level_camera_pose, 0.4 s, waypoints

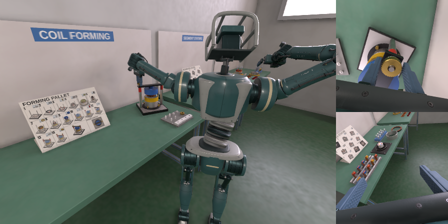R 690 154 1091, 20 47 86, 98 0 -22, 110. L -232 355 1272, 1 100 -1, -57 1 82, 43. Base. Camera 599, 1 43 90, 100 -2 0
R672539523520547586598500478110 L442589568501600499443501582043 B500500500

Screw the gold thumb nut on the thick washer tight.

L442589568501600499443501582024
